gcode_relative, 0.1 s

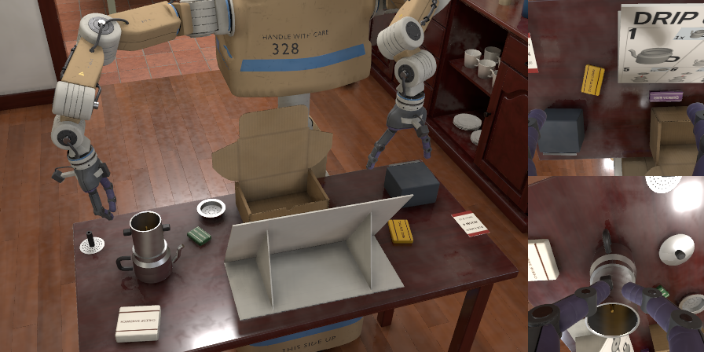R 357 -582 201, 4 21 -98, -95 31 3, 10, tips 0 -14 146, 0 13 147. L 480 96 299, 0 0 -100, 0 -100 0, 126, tips 0 75 146, 0 -74 147. Base. Camera 1451 -526 1091, -76 23 -61, 28 96 0

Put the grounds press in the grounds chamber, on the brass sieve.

T1 G91 G1 X-13.4 Y-13.4 Z-12.8 A0.1 B-0.2 C0.0 S10.0
